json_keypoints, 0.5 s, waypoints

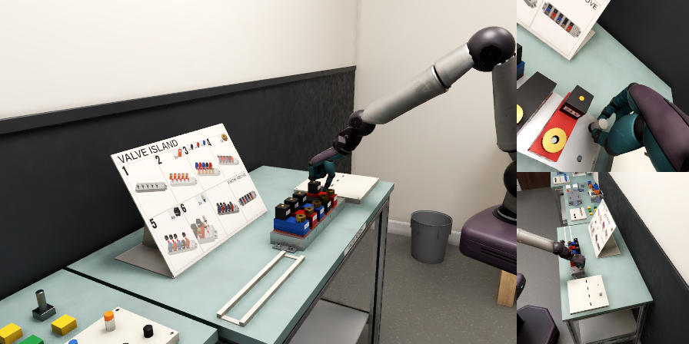R 520 276 62, -1 1 -100, 92 40 0, 3, tips 16 35 123, 16 60 125, 7 45 63, -10 43 56, -22 42 51. Base. Camera -296 1109 472, 77 -56 -29, -60 -80 -3
{"arm": {"points": [521.1, 275.1, 181.9, 509.6, 272.0, 62.0, 530.5, 280.9, 61.9], "thumb": [15.9, 34.5, 123.4], "index": [15.6, 59.6, 125.0], "middle": [6.7, 44.8, 62.9], "ring": [-10.2, 42.9, 56.1], "little": [-21.9, 41.8, 51.2]}, "base": [0.0, 0.0, 0.000]}

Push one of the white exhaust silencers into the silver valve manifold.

{"arm": {"points": [519.1, 275.8, 170.6, 507.9, 272.6, 50.7, 526.2, 280.6, 50.5], "thumb": [19.6, 62.5, 110.8], "index": [21.8, 30.5, 111.1], "middle": [6.7, 44.3, 63.1], "ring": [-10.6, 42.5, 55.6], "little": [-21.3, 41.0, 51.4]}, "base": [0.2, 0.0, 0.000]}
